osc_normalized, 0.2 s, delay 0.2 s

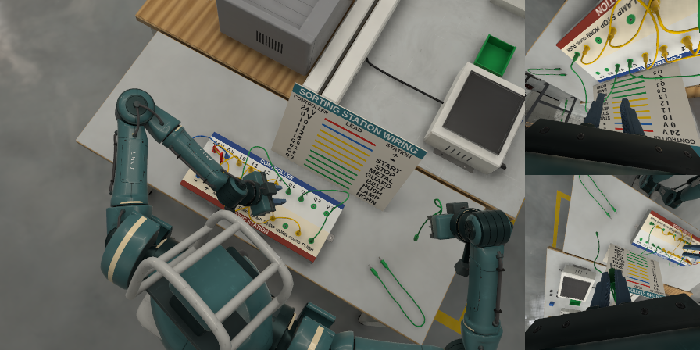R 430 -351 470, 19 14 -97, -58 81 1, 10. L 367 14 222, 43 -44 -79, 71 71 0, 29. Base. Camera 57 -96 1511, 25 13 -96, 49 -87 1

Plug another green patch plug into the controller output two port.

[-0.012, 0.015, 0.066, 0.048, -0.048, 0.219, 1.00, 0.000, 0.000, 0.000, 0.000, 0.000, 0.000, 0.47, 0.000, 0.000, 0.000]
